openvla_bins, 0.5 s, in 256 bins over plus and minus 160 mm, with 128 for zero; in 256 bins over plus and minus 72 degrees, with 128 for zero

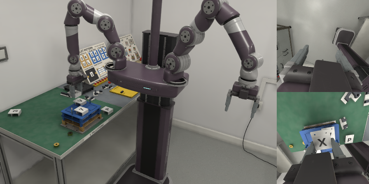R -375 8 1423, -4 90 43, 48 -36 80, 52. L 438 82 1017, -4 90 43, -88 -24 42, 94. Base. Camera 817, 4 -90 -43

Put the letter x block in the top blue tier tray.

181 139 116 128 128 128 114 128 128 128 128 128 128 255 128 128 128
